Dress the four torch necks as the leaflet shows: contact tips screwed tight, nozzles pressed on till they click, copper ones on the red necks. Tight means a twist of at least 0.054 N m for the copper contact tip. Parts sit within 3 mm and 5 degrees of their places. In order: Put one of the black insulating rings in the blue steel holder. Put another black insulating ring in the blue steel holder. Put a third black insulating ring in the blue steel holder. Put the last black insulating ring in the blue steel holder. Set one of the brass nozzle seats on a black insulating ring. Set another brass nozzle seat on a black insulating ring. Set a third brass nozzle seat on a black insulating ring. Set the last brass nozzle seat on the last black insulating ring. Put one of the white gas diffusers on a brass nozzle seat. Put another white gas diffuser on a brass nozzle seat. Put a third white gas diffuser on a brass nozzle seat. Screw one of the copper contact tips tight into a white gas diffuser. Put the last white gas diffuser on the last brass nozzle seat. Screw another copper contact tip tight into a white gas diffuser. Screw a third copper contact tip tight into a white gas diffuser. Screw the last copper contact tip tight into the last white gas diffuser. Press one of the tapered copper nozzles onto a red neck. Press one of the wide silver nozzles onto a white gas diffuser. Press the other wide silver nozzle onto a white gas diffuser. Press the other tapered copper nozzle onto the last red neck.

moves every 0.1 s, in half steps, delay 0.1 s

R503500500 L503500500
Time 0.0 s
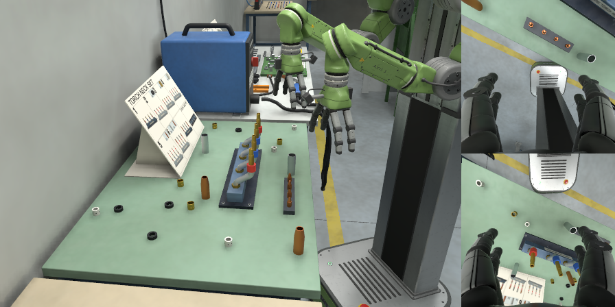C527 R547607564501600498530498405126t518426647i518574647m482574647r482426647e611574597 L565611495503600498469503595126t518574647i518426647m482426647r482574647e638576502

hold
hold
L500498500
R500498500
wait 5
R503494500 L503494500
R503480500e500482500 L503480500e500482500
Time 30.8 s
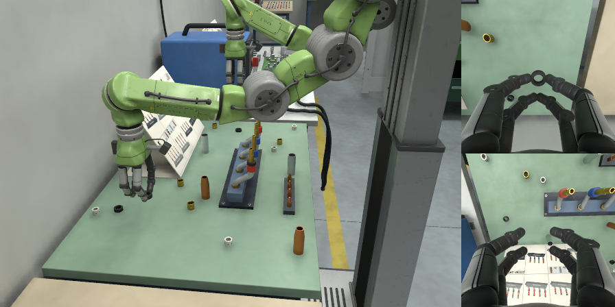C527 R502601584501600498488498401039t518472647i518527646m482527646r482473646e572564567 L442623458498600503485503401020t518518646i518482646m482493646r482504646e518570463

R479540519e480518506 L517450515
R482544523 L524448520
R486546532 L532448529
R491546543 L543452538
R499544554 L556464546
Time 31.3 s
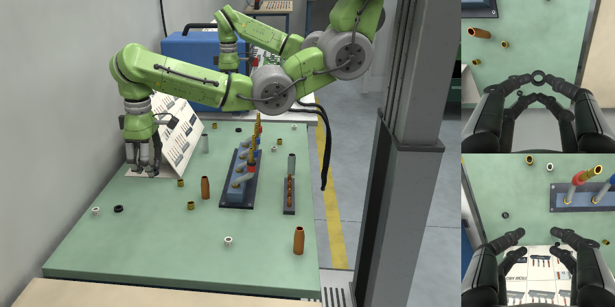C527 R496613592501600498488498401040t518472647i518528646m482528646r482472646e567570569 L449610464498600503485503401020t518518646i518482646m482493646r482504646e524568465

R507544563 L564478553
R513542571 L567488558
R514540576 L569494561
R514542576 L573500563
R513546571 L575504562
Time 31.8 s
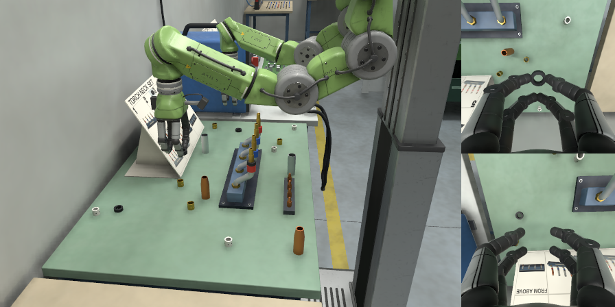C527 R498625611501600497488497401040t518472647i518528646m482528646r482472646e564574574 L467606480498600503485503401020t518518646i518482646m482493646r482504646e539571470

R511550561 L572502562
R509556548 L569500561
R505558531 L570500559
R504558519 L572500557
R504554509 L573498556
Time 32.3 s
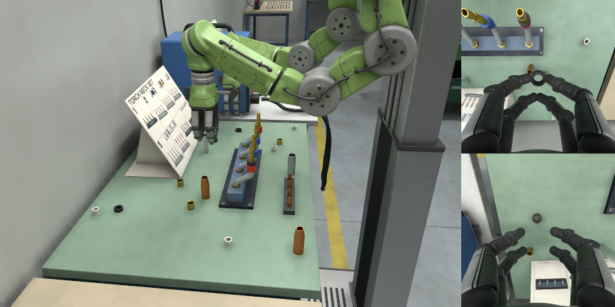C527 R499640623501600497488498401040t518472647i518528646m482528646r482472646e561578578 L486606497498600503485503401020t518518646i518482646m482493646r482504646e553573471

R504550502 L570498556
R503546498 L565502552
R502540496 L560506548
R503536498 L554504543
R503532498 L547500540
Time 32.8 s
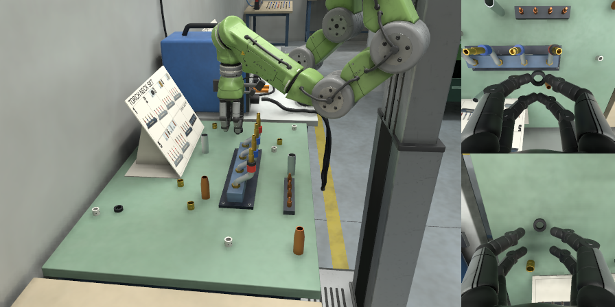C527 R500653623501600498488498401040t518472647i518528646m482528646r482472646e561581579 L502606512498600503485502401020t518518646i518482646m482493646r482504646e561574470

R503526498 L541500537
R502518496 L534504532
R503512498 L529512524
R505510497 L521520517
L510522508
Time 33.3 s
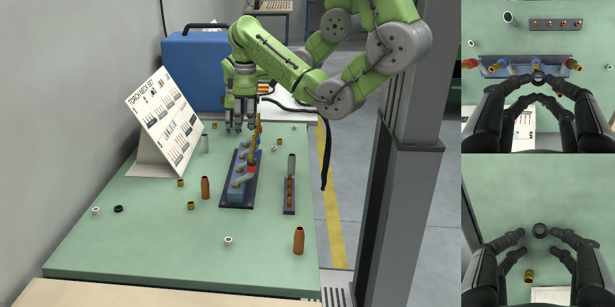C527 R500658623500600498488498401040t518472647i518528646m482528646r482472646e561582579 L510609520499600503485503401020t518518646i518482646m482493646r482504646e563576470

L503520500
L502514499
L502508499
L502504499
hold
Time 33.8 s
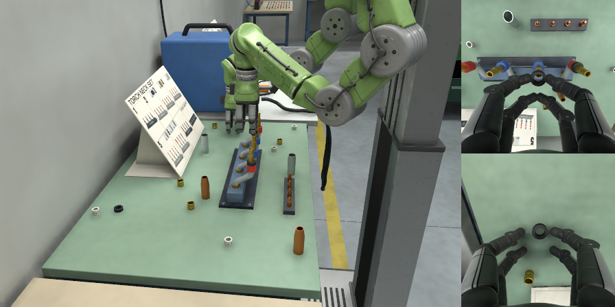C527 R500658623500600498488498401039t518472647i518527646m482527646r482472646e561582579 L511612520499600503485503401020t518518646i518482646m482493646r482504646e563579470

Ri500501501m500501501
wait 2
Ri500502500 L503502498
Rm500502500 L505504497
L505506497
L503506498e505498497
L503508498e505496497
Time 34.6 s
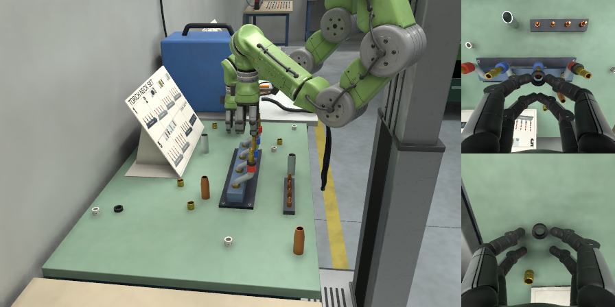C527 R500658623500600498488498401040t518472647i518528646m482528646r482472646e561581579 L511614520499600503485503401020t518518646i518482646m482493646r482504646e564580470

L503512498e505500497
L500514497e503502498
Ri500501501 L500514497e503502498
L500516497
L503516498
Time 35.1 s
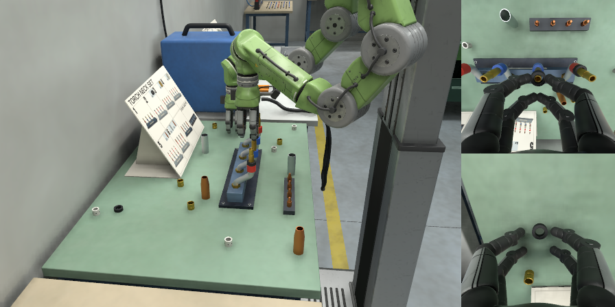C527 R500658623500600498488498401040t518472647i518528646m482528646r482472646e561581579 L511617520499600503485503401020t518518646i518482646m482493646r482504646e564580469

L503514498
L502514496
L500514497
Rr500499501 L502516499
L503514498
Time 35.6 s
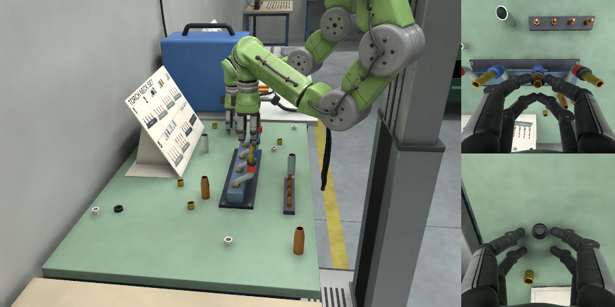C527 R500658623500600498488498401040t518472647i518528647m482528647r482472646e561581579 L511621520499600503485503401019t518517646i518482646m482493646r482504646e565582468

L503512498
Rm500499500 L503512498
Rm500499500 L502510499
Ri500501500r500499500 L502510499
L503510498
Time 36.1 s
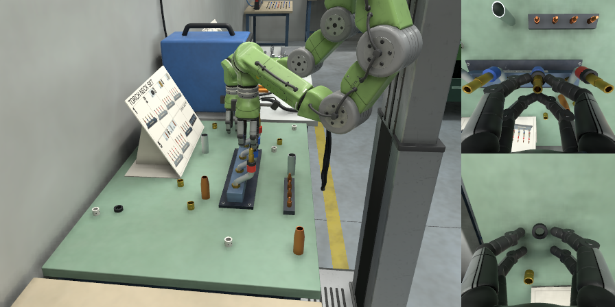C527 R500658623500600498488498401040t518472647i518528647m482528647r482472647e561581579 L511625520499600503485503401020t518517646i518482646m482493646r482504646e565583468

L503508498
Rr500499500 L503506498
hold
hold
R502500496 Lt500492497i500513496m500512495r500488494
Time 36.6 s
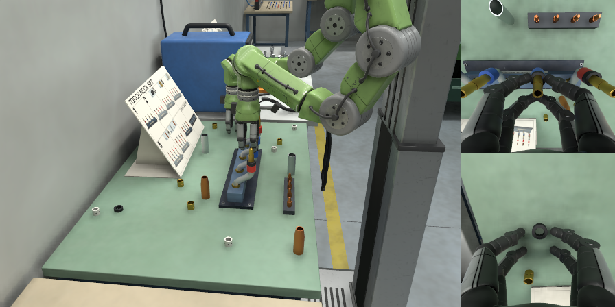C527 R500658623500600498488498401040t518472647i518528647m482528647r482472646e561581579 L511626520499600503485503401020t518517646i518482646m482493646r482504646e566584468

Lt500497499i500504499m500504498r500496498
R500500497 Lt500501500i500499500m500499500r500501500
R500502497 L502500499t500501500i500499500m500499500r500501500
R502502496 Lt500502500i500499500m500498500r500502500
Rm500501500 Lt500502500i500498500m500498500r500502500
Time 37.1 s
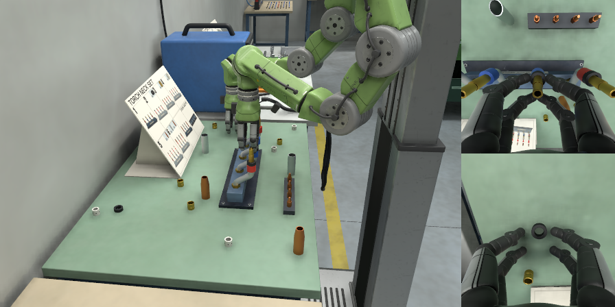C527 R500658623500600498488498401040t518472647i518528646m482527646r482471646e561581579 L511626520499600503485503401023t518519647i518480647m482491647r482506647e566584468

Lt500506500i500495500m500493500r500507500
Lt500511500i500489500m500483500r500518500
Lt500509500i500491500m500483500r500520500
Lt500504500i500495500
Lt500499500i500501500
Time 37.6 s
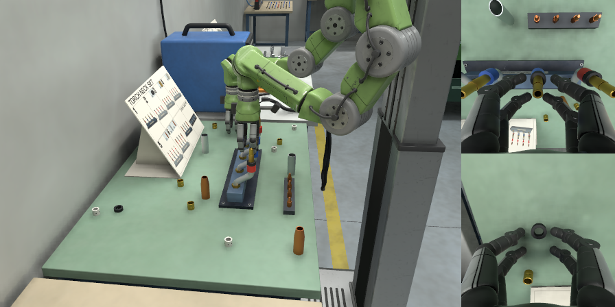C527 R500658623500600498488498401040t518472647i518528646m482528646r482471646e561581579 L511627520499600503485503401043t518530647i518470647m482476647r482522647e566584468

Rt500503500i500498501m500498501r500503501
Rt500505500i500495500m500496500r500505500
Rt500505500m500495500
Rt500505500i500494500m500494500r500506500
Rt500505500i500495500m500495500r500505500
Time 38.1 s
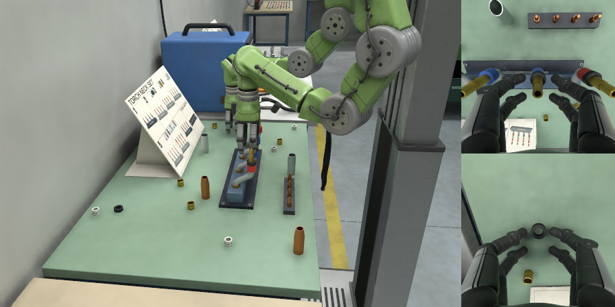C527 R500658622500600498488498401032t518477647i518525647m482525647r482475647e561581579 L511626520499600503485503401040t518528647i518472647m482472647r482528646e566584468

Rt500505500i500495500m500495500r500505500
Rt500505500i500495500m500495500r500505500
Rt500505500i500495500m500495500r500505500
Rt500501500i500499500m500495500r500505500
R503504498m500495500r500505500
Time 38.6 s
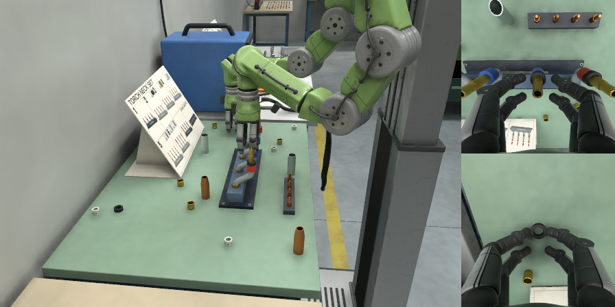C527 R500658622500600498488498401022t518482647i518521647m482517647r482481647e561581579 L511626520499600503485503401040t518528647i518472647m482472647r482528646e566584468

Rm500495500r500505500
Rm500495500r500505500
Rm500495500r500505500
Rm500495500r500505500
Rm500495500r500505500e502512499
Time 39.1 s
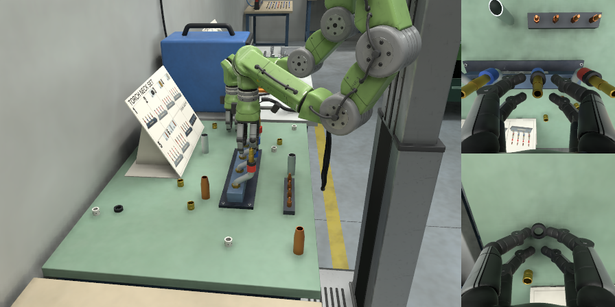C527 R500658622500600498488498401022t518482647i518521647m482511647r482488647e561581579 L511626520499600503485503401040t518528647i518472647m482472647r482528646e566584468

Rm500495500r500505500
Rm500495500r500505500
Rt500503499i500497499m500498499r500502499
R503500498t500508497i500490497m500493496r500507496 L502496499
R503492498t500512495i500484494m500487493r500513493 L502486499
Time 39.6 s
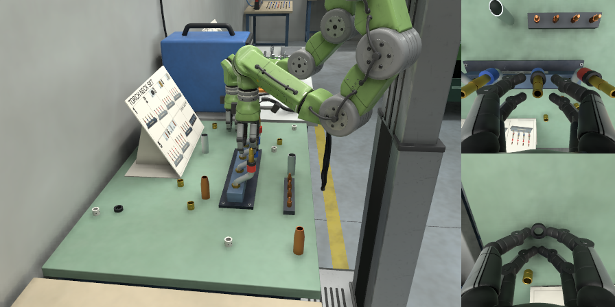C527 R500658622500600498488498401022t518482647i518521647m482506647r482493647e561583578 L511626520499600503485503401040t518528647i518472647m482472647r482528646e565584468

R503482498t500512495i500483494m500485492r500515492 L502476499
R503472498t500511496i500483494 L502470499
R503464498 L500464497
R502458499 L502458499
R500454500e498496501 L502452499e496464505
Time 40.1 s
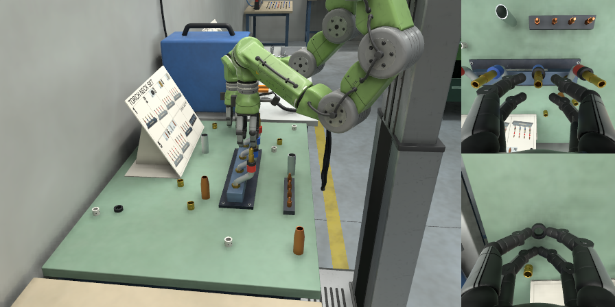C527 R500652622500600498488498401019t518484646i518519646m482505645r482494645e562582578 L511619520499600503485503401040t518528647i518472647m482472647r482528646e564581469

R499450498e498520501 L499448498e495452503
R499444498e497516502 L490450492e493454505
R503436498e497506502 L472460481e490460507
R503426498e497500502 L455474473e484464509
R503424491e495502503 L444490468498496501500e480474509
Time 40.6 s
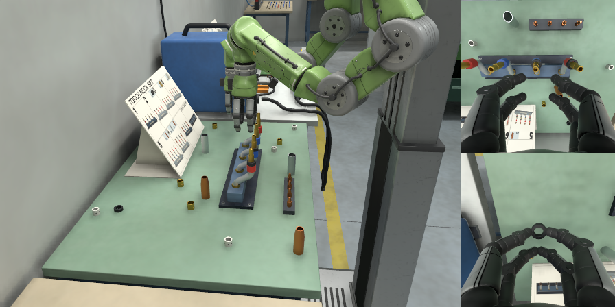C527 R500636622500600499488498401019t518484646i518519646m482505645r482494645e562584578 L507607517499600503485503401040t518528647i518472647m482472647r482528646e562570470

R503420481e493498505 L437498466500492503500e474486511
R507418468 L433498466500490503500
R511424456 L427498465500488503500
R516434443 L423498463501486504500
R519450433 L422498462501486504500
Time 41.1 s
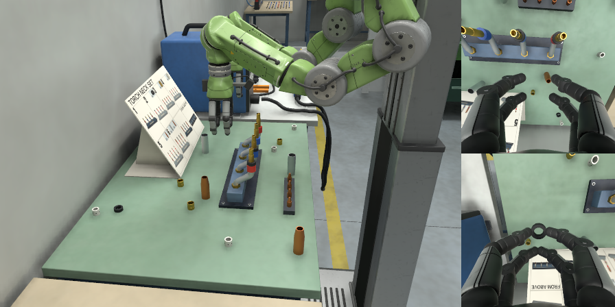C527 R502615614499600499488499401019t518484646i518519646m482505645r482494645e564580575 L488606509498600503494503400040t518528647i518472647m482472647r482528646e552567474

R520462423 L423498459501486504500
R522474419 L422496462499484506500
R527486416e549472466 L422494464499482506500e469502505
R528494415 L421494470501482504500
R523496421 L417496472500484503500
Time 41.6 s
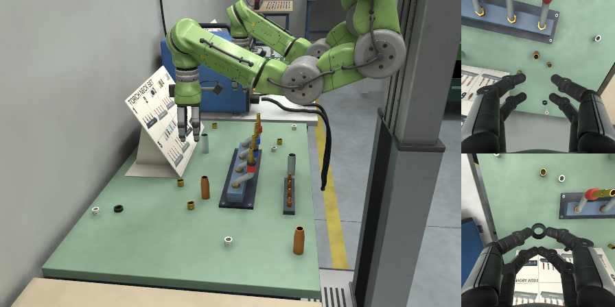C527 R508607593500600499488499401019t518484646i518519646m482505645r482494645e577573566 L466605498495600502509503400040t518528647i518472647m482472647r482528646e537565475

R513500452 L434498478498486504500
L466498490
R503500498
hold
hold
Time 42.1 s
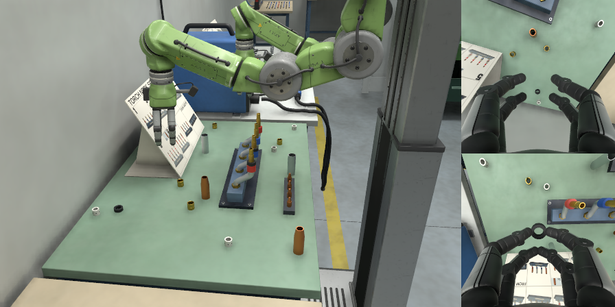C527 R510607585500600498488498401019t518484646i518519646m482505645r482494645e580573565 L455605494494600501516502401040t518528647i518472647m482472647r482528646e530564476

hold
hold
hold
hold
hold
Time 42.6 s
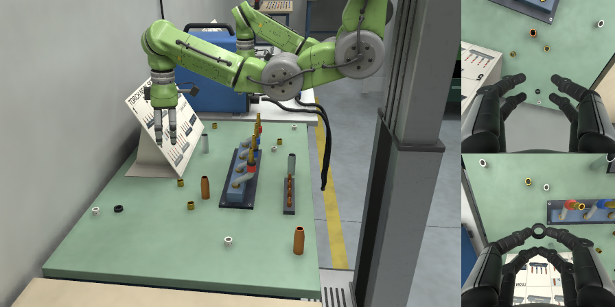C527 R511607585500600498488498401019t518484646i518519646m482505645r482494645e580573565 L455605495493600501516502401040t518528647i518472647m482472647r482528646e530564476

R503498498
hold
L502498499
R500500493 L493500497
R496502483 L482500495500498500500
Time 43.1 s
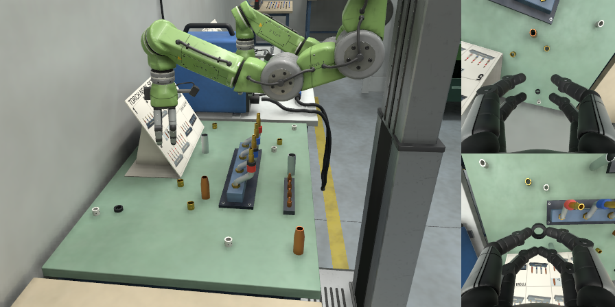C527 R511607585500600498488498401019t518484646i518519646m482505645r482494645e580573565 L455605495493600501516502401040t518528647i518472647m482472647r482528646e529564476

R496502476 L474500494
R496502473 L468502493501498502500
R497504468 L465502492501496502500
R496504463 L463502492
R497504461 L455502492500496503500
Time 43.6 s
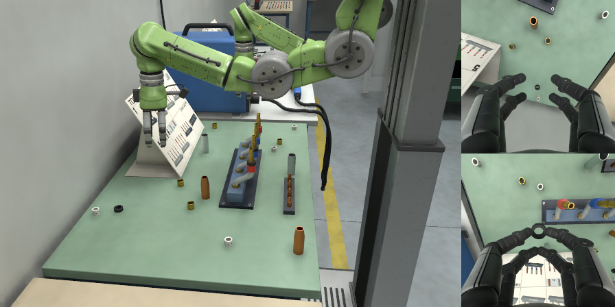C527 R509608578500600498488499401019t518484646i518519646m482505645r482494645e580575564 L446606493493600501519503402040t518528647i518472647m482472647r482528646e521562476

R497504458 L450502491500494503500
R504504456 L444502490500492503500
R514506456 L439504489501492502500
R522504465 L439502489501492502500
R527504472 L444500490501492504500
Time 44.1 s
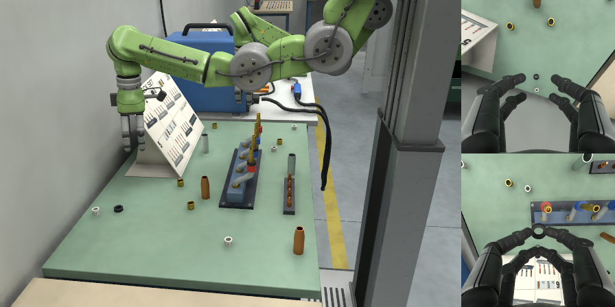C527 R510610566500600499488499401019t518484646i518519646m482505645r482494645e583576564 L430608490493600501525502403040t518528647i518472647m482472647r482528646e507555477

R528506478 L451498493501494504500
R526508485 L458498495500496503500
R516508491 L462498495500496503500
R508510497 L467502494501496504500
R504510499 L471502493
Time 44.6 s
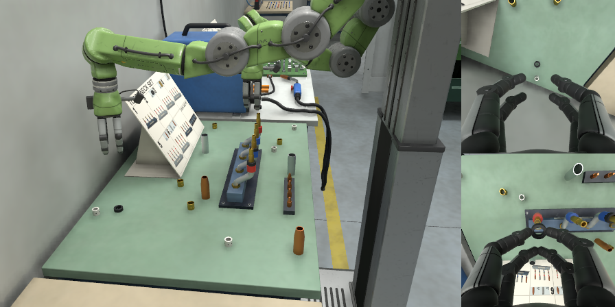C527 R516612562500600498488498401019t518484646i518519646m482505645r482494645e588578565 L418608488492600500530502405040t518528647i518472647m482472647r482528646e497547477

R502508499 L477500494501498502500
R503506498 L481498494
L488498496
R504502499 L496498498
R504502499
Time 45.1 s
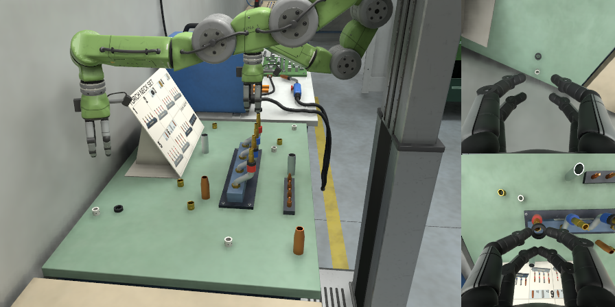C527 R516614562500600498488498401019t518484646i518519646m482505645r482494645e589579565 L412608487491600501531503405040t518528647i518472647m482472647r482528646e492541476

hold
L503496500
hold
hold
hold
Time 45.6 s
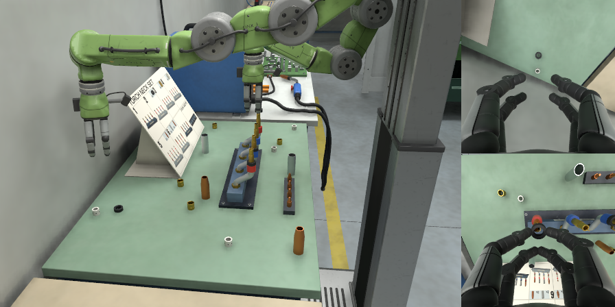C527 R516614562500600498488498401019t518484646i518519646m482505645r482494645e589579565 L411608487491600501531503405040t518528647i518472647m482472647r482528646e492541476

hold
hold
L504498499
hold
L504498499
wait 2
R501500502
R501504504
hold
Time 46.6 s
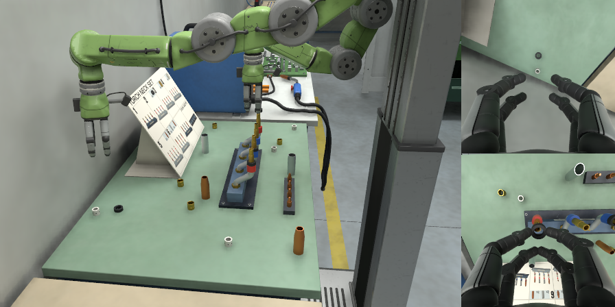C527 R516614562500600498488498401019t518484646i518519646m482505645r482494645e589580565 L412608487491600501531503405040t518528647i518472647m482472647r482528646e492541476

R501504502e500496500
R501504502e502494499
R504502502e502496499
Re500500500
hold
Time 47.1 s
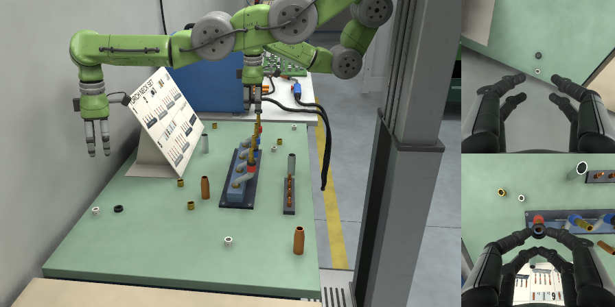C527 R516615563500600498488498401019t518484646i518519646m482505645r482494645e589579565 L412608487491600501531503405040t518528647i518472647m482472647r482528646e492540476

hold
R501502502
R501506502
R503508500
R504508499
R504510499
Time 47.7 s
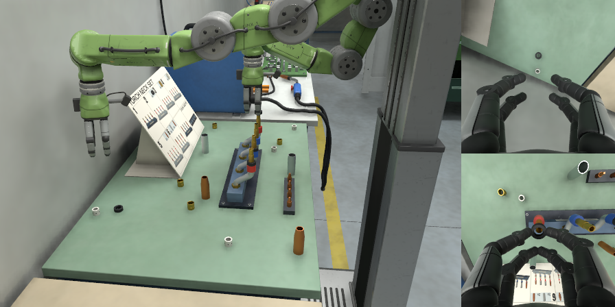C527 R516617563500600498488498401019t518484646i518519646m482505645r482494645e590580564 L411608487491600501531503405040t518528647i518472647m482472647r482528646e492540476

R503512500
R501512502
R501514502
R502514499
R503516498
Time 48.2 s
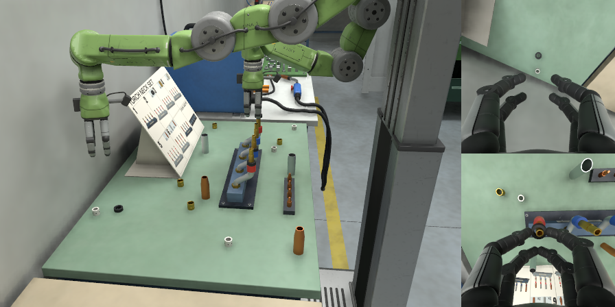C527 R516620563501600498488498401019t518484646i518519646m482505645r482494645e590582564 L412608487491600501531503405040t518528647i518472647m482472647r482528646e492540476

R503516500
R503516500
R503514500
R503514500
R503514500
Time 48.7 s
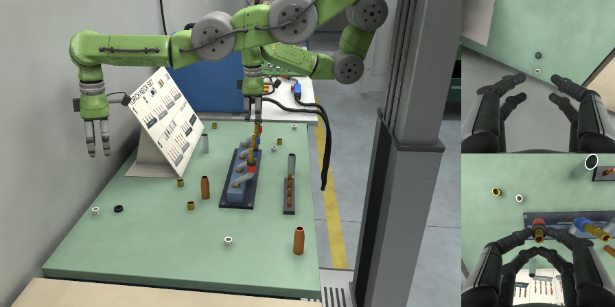C527 R516625563500600498488498401019t518484646i518519646m482505645r482494645e591583565 L411608487491600501531503405040t518528647i518472647m482472647r482528646e492540476

R503512500
R502508499
R502508499
R502508499
R503506500
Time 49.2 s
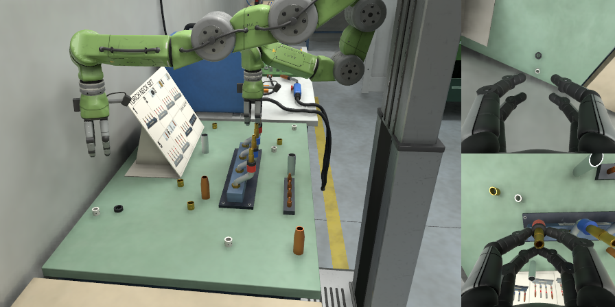C527 R516628563500600498488498401019t518484646i518519646m482505645r482494645e592584565 L412608487491600501531503405040t518528647i518472647m482472647r482528646e492540476

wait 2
Rt500508497i500487495m500489495r500511495
Rt500503500i500495499m500496499r500504499
Rt500499500i500501500m500501500r500499500
Rt500499500i500501500m500501500r500499500
Rt500498499i500502500m500502499r500498499
Rt500498500i500502500m500502500r500498500
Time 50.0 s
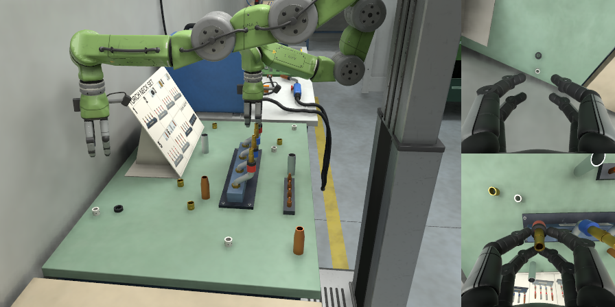C527 R516628563500600498488498401023t518482646i518522646m482507646r482492646e592584565 L412608487491600501531503405040t518528647i518472647m482472647r482528646e492540476

Rt500494500i500505500m500507500r500493500
Rt500491500i500509500m500517501r500484501
Rt500493500i500506500m500517501r500485501
Rt500497500i500503500r500488501
Ri500498500
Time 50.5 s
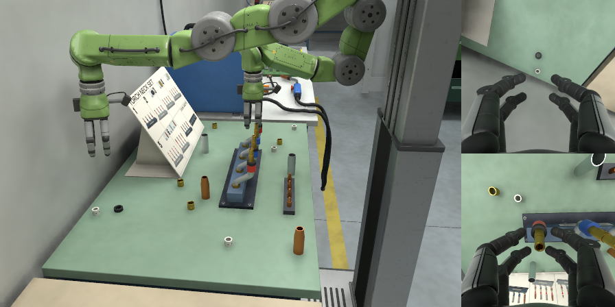C527 R516628563500600498488498401039t518473646i518529647m482523647r482477647e592584565 L412608487491600501531503405040t518528647i518472647m482472647r482528646e492540476

Ri500497500
hold
hold
R502490499
R502480499
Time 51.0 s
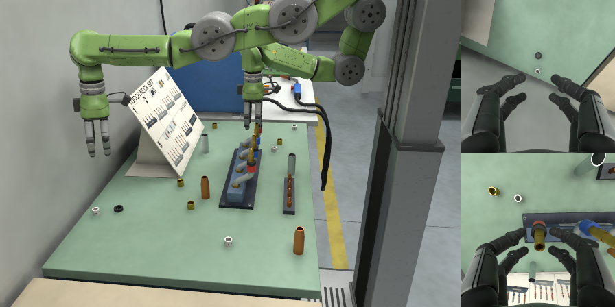C527 R516628563500600498488498401036t518474646i518526646m482526647r482474647e592584565 L411608487491600501531503405040t518528647i518472647m482472647r482528646e492540476

R502472499
R502468499
R501464502
R502460503
R500454503
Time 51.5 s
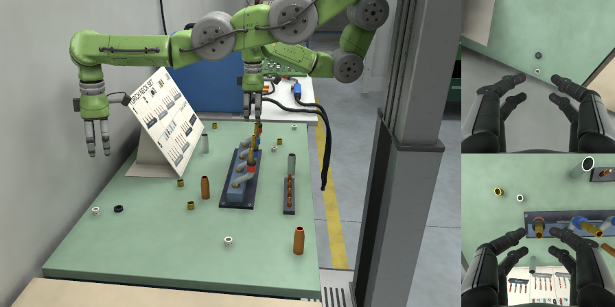C527 R516619563500600498488498401036t518474646i518526646m482526647r482474647e590581564 L411608487491600501531503405040t518528647i518472647m482472647r482528646e492540476

R493452505
R478462513
R459476521501500502500
R446488528501500504500
R441494531502500506500
